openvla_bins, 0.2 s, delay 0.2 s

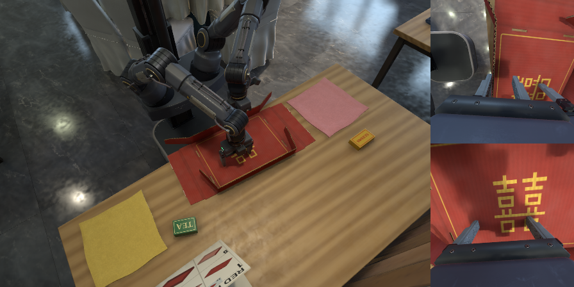R 85 54 1051, 8 55 83, 89 -42 19, 106. L 107 -111 1105, 14 61 78, 44 66 -60, 44. Base. Camera 1706, -8 -55 -83

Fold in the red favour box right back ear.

128 128 128 128 128 128 246 125 125 135 128 128 128 102 128 128 128
